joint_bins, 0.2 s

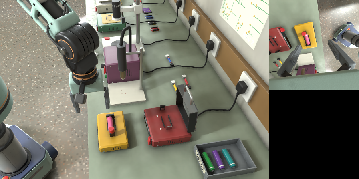R joints -36 46 -28 87 25 54 45, 620 189 180, 0 0 -100, -71 -71 0, 80. Torso joints 180. Camera 987 -93 691, -42 57 -70, 81 58 -1

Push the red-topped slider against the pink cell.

127 126 128 131 128 127 128 254 128
